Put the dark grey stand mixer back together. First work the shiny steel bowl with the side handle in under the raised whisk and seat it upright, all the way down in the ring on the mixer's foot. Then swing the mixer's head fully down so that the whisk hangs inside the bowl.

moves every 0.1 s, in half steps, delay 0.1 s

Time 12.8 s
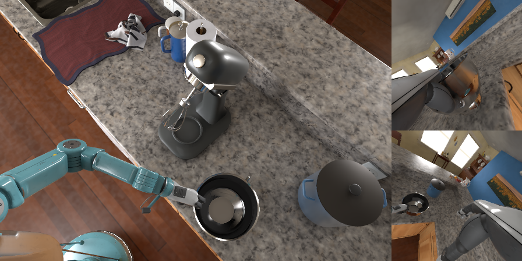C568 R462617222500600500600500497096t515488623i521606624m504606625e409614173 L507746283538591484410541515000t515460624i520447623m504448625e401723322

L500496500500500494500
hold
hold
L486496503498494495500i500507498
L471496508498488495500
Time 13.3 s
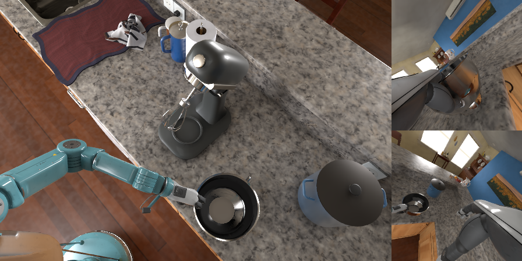C568 R462617222500600500600500497096t515488623i521606624m504606625e409614173 L507746283539591485410541515000t515460624i520447623m504448625e400723321

L453498517498480495500
L444498524496472494500
L438500528495468496500
L438496528495468496500
L442494529497466497500e449522489
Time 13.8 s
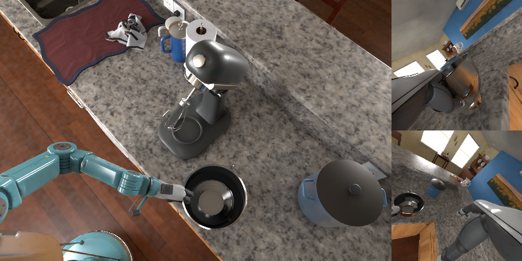C568 R462617222500600500600500497096t515488623i521606624m504606625e409614173 L494747288541591490409541494000t515460624i520447623m504448625e386730320

L447494531497466497500e456518486
L456494532497466497500e463520480
L459494534495468496500t502467483i500507497e467520475
L466492534496468499500e478520474
L471490536496466499500
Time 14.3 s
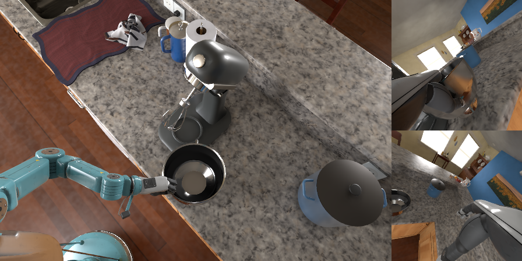C568 R462617222500600500600500497096t515488623i521606624m504606625e409614173 L482746297542591498415539465000t516460624i520446624m504450624e376735316

L478490535499466497500
L480490535499466497500
L485490533500468500500
L492492533502468501500t501468484m500506496
L496492533504468501500
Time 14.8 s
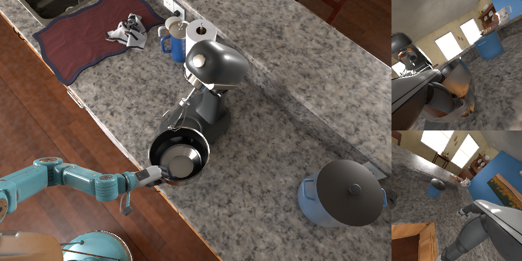C568 R462617222500600500600500497096t515488623i521606624m504606625e409614173 L477745307540592506428535440000t516460624i520446624m504450624e377739309

L501490532504466501500e537504482
L505482532504466501500e546500485
L511478534504468501500t500468483e551496483
L513482533504468501500e555494480
L517490530506468502500
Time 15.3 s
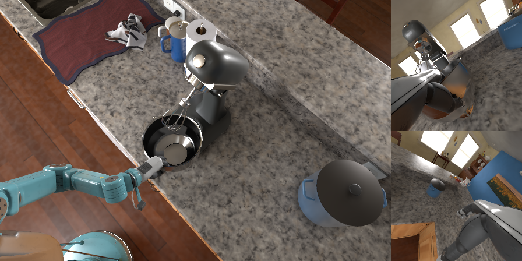C568 R462617222500600500600500497096t515488623i521606624m504606625e409614173 L479742316533593516448532420000t516460624i520446624m503450623e388740304

L523496530510468502500
L528498532510468502500
L530500533510468502500
L532502534512468502500
L537504533511468504500
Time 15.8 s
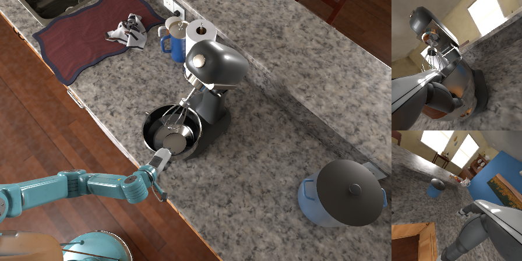C568 R462617222500600500600500497096t515488623i521606624m504606625e409614173 L486743325524593527473533410000t516459624i520446624m503450624e403737299

L541504533512468502500
L546502532510468502500
L549500534510468502500t499468483
L549496535510470502500
L547494535508472501500
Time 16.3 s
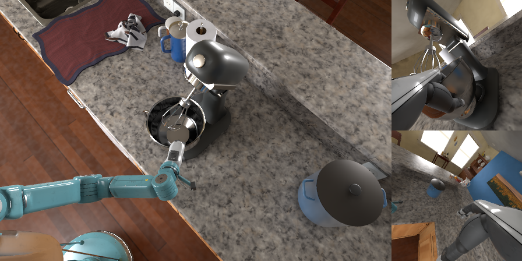C568 R462617222500600500600500497096t515488623i521606624m504606625e409614173 L497745335511593536499537407000t515459624i520446624m503450624e421726293

L537494531506478500500
L524494522504486500500
L511494511
hold
L499494497506500502500
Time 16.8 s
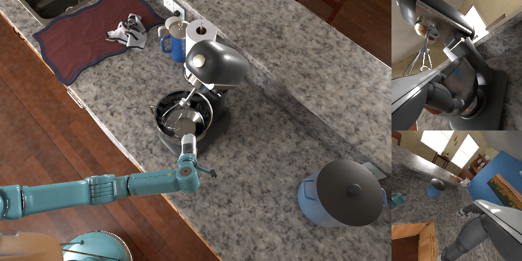C568 R462617222500600500600500497096t515488623i521606624m504606625e409614173 L504745341506592538512537408000t514459624i520446624m503448624e431717291

L498494499507500503500
L500496500509500505500t500469483i500507497
hold
L499494497
L501494498507500503500
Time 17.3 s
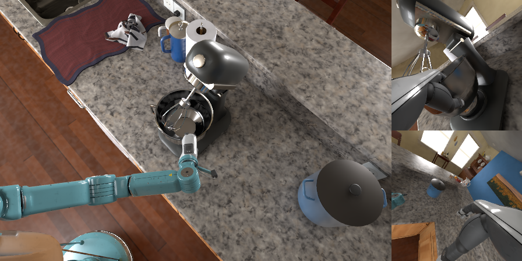C568 R462617222500600500600500497096t515488623i521606624m504606625e409614173 L504745342504592539512539409000t514459624i520446623m503448624e431716291

L505498504509500504500
L512502509512500502500i500506498m502509495
L517504511512500502500
L516504504515500501500
L508508497518500503500
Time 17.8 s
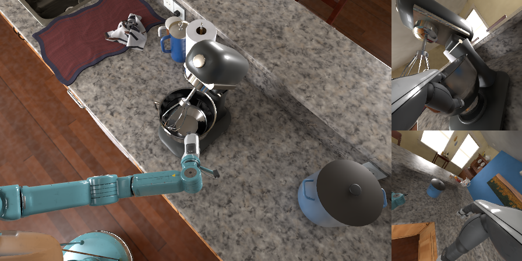C568 R462617222500600500600500497096t515488623i521606624m504606625e409614173 L507747344503590544511543411000t514460624i521446623m504448624e435711290

L501514492520500503500
L501516492518500503500
L500514487515502501500
L498508482
L496506477508500501500
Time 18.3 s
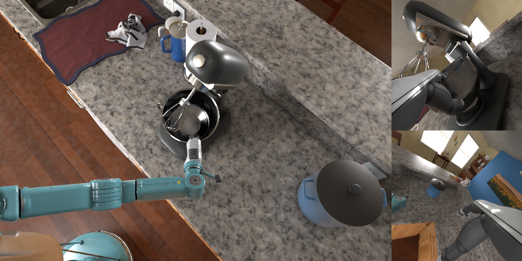C568 R462617222500600500600500497096t515488623i521606624m504606625e409614173 L508751342503585553510553416000t514459624i521446623m504448624e437709286

L495504473t500468483i500506498
L496502471
L495502468506500502500
L494498476501500503500
L493490489491500501500
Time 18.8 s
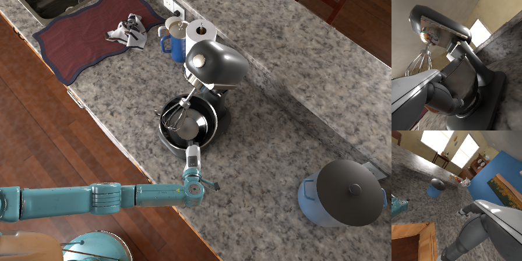C568 R462617222500600500600500497096t515488623i521606624m504606625e409614173 L507753336502584555511554417000t513457623i521444624m504446625e436712283

L493484508483500500500t501471484i499510496m501514492
L495482519481500499500
L496488522485500499500
L498496516
L497502507
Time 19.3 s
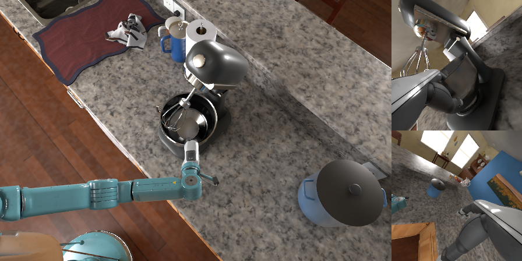C568 R462617222500600500600500497096t515488623i521606624m504606625e409614173 L506751340504590543511542410000t512457623i521445624m501446625e433714288

Lt504470484i500508497
hold
hold
L496506505499500502500t501484494i499504499m503507497
Lt499500500i499500500m500501500
L496504505t500501500i500499500m499499500
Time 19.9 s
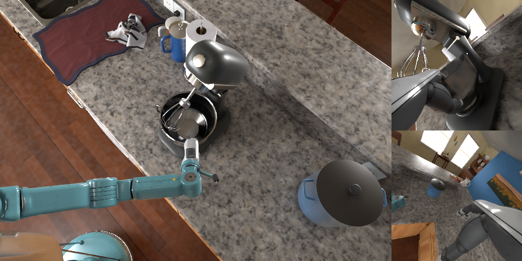C568 R462617221500600500600500497096t515488623i521606624m504606625e409614173 L505751340504591541511540409000t512459624i521444624m502445625e433714289

L496502505t500501500i500498500m499498500
L497500503t500501500i500498500m499498500
L498496499t500501499i500497500m500497500
L501478496t501510500i500490501m500491500
L507456494t503518500i500481501m500487500
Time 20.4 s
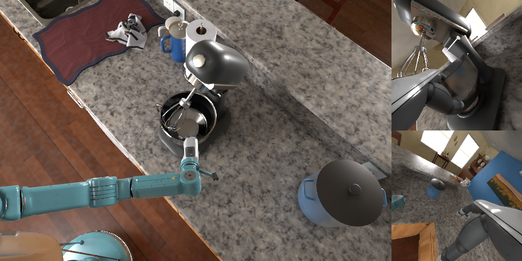C568 R462617222500600500600500497096t515488623i521606624m504606625e409614173 L505749341503591542511541409009t512463624i521439625m501441625e433714289

L512430492t503520500i500477500m502486500
L516414491t502512500i500489500m503489500
L516404485i500499500
L515406478i500506500
L509430471i500504500m501499500
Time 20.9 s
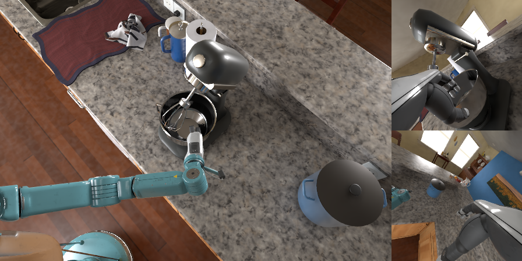C568 R462617222500600500600500497096t515488623i521606624m504606625e409614173 L509727337503591542511542410042t515481624i521423625m503425625e437707288

L505456470
L501482479
L501494492
hold
L500500500
hold
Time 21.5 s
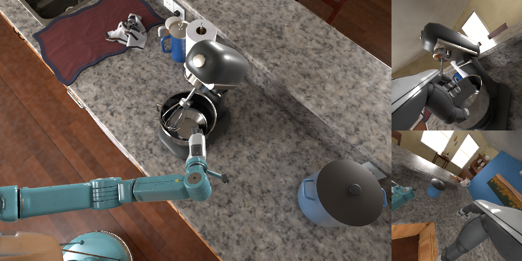C568 R462617222500600500600500497096t515488623i521606624m504606625e409614173 L509721333503591542511542410042t515481624i521425625m504425625e439705287

L506490500499502497500t500506500i500494500m500493500
L516472502500506496500t500512500i500488500m500488500
L528448504501512492500t500517500i500484500m500484500
L538426506500516489500t500518500i500484500m500483500
L542410507500518487500t501517500i500483500m500482500
L541406509500520487500t501514499i500487499m500485500
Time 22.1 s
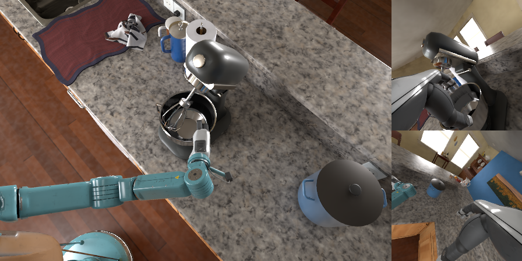C568 R462617222500600500600500497096t515488623i521606624m504606625e409614173 L516709334513590541506541409080t515501624i521406626m504406625e442697287

L541406511499522485500t500509499i500492499
L539402517499522485500t500504499
L535402522499520485500
L531404527499520485500
L527406531497522486500
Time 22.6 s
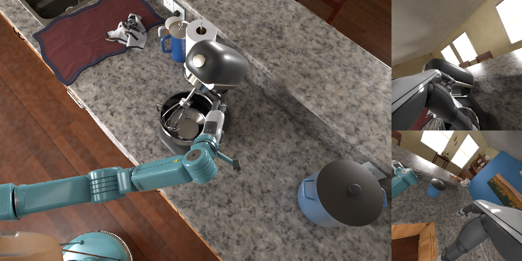C568 R462617222500600500600500497096t515488623i521606624m504606625e409614173 L527683338531588537494540409096t515512623i521395624m504394625e444682290

L520406538497524486500
L510406547495524485500
L501412554495522485500
L492426567493520485500
L484444582492520486500
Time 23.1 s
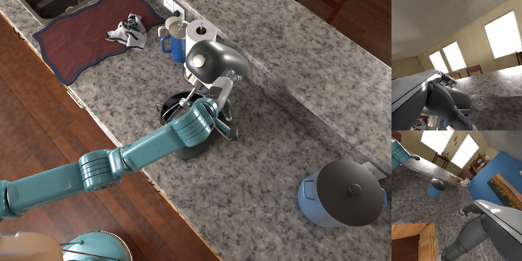C568 R462617222500600500600500497096t515488623i521606624m504606625e409614173 L531660349548584525480538410096t515512623i521394624m504394625e442666298

L480470587492516488500
L479494580491510490500
L483512562494506493500
L487516544495504496500
L495514526
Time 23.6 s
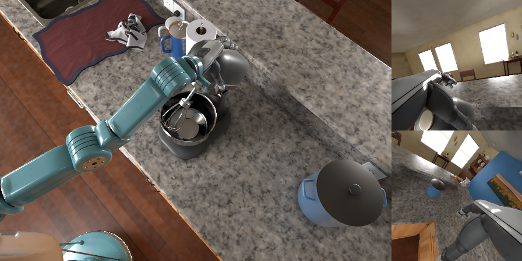C568 R462617222500600500600500497096t515488623i521606624m504606625e409614173 L526655368557581513473534410096t515512623i521394624m504394625e436662308

hold
L499500502
hold
hold
L493526502
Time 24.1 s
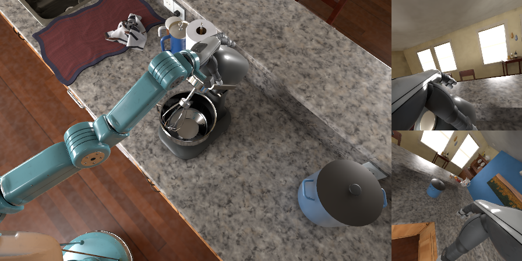C568 R462617222500600500600500497096t515488623i521606624m504606625e409614173 L526656370557581513473533410096t515512623i521394624m504394625e436661309

L485546501e503578516
L477538493501502503500e497580514
L471512480501506503500
L461508466501508503500
L452508456501508503500m497509502
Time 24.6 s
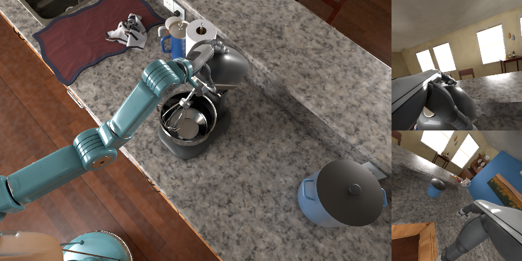C568 R462617222500600500600500497096t515488623i521606624m504606625e409614173 L520662367558581512469535411096t515512623i522393624m507382622e435680311

L445514454500506504500m496515503
L439520451500506504500i498502501m496520504
L439528451500508506500m496523505
L440534454500508506500i498502501m495525505
L445540460498508506500m495527504
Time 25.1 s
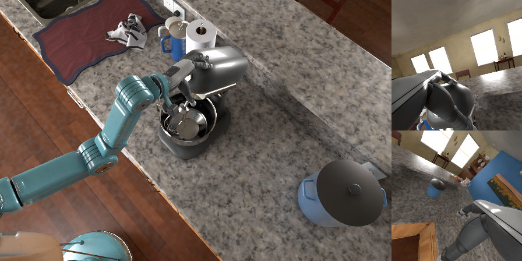C568 R462617222500600500600500497096t515488623i521606624m504606625e409614173 L505666355557581511462539416096t515512623i522394624m507383623e431697312

L449544466498508506500i498501500m495527504
L456546469497506507500i499500500m495526503
L464548469496506509500i501498499m495523502
L471548474495506509500
L478544479493506506500m497514501
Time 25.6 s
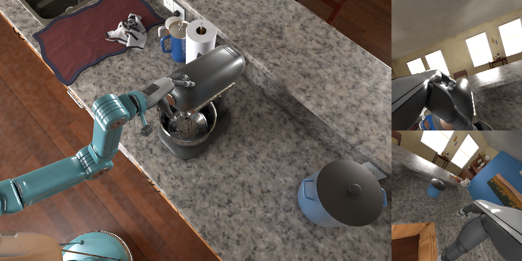C568 R462617221500600500600500497096t515488623i521606624m504606625e409614173 L493674347556582511456541420096t515512623i521397625m503403625e425710312

L483538483494506504500m498508502
L488530487496504505500m499503501
L495524492496504505500m499499501
L500520496m499495501
L501518496m499493501
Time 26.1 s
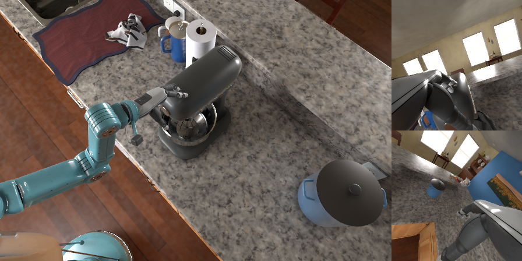C568 R462617221500600500600500497096t515488623i521606624m504606625e409614173 L489679343556583509453540422095t515512623i521398626m501407626e421715311

L501518498m500491501
L501518498497502503500m500490500
L501518498m501491500
L503518499m502494500
L500514500m502497500
